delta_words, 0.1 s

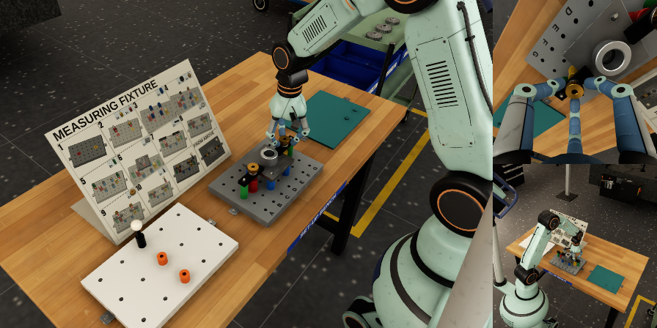R 112 672 817, 0 100 1, -93 0 38, 35, tips 0 -25 146, 22 12 146, -22 13 147. Base. Camera 1619, 1 69 73, 100 -1 0

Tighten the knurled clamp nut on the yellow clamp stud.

R left 1 ccw 29 close 1t500500500i500500500m501500500 B500500500
